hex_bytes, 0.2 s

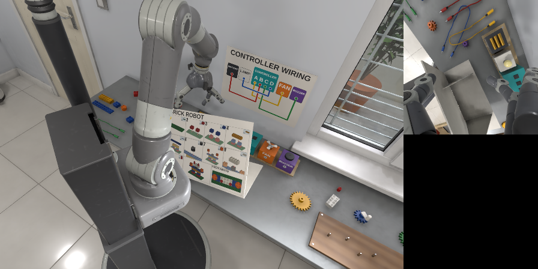R 4 727 871, -11 99 -2, 90 11 42, 112, tips 0 -88 169, 30 120 161, 0 47 177, -30 125 157. Base. Camera 992, 3 73 68, 100 -5 0

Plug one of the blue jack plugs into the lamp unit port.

73F8FC5BF9577E76E56648008AF7FE8008008008008C5841800800800800800804
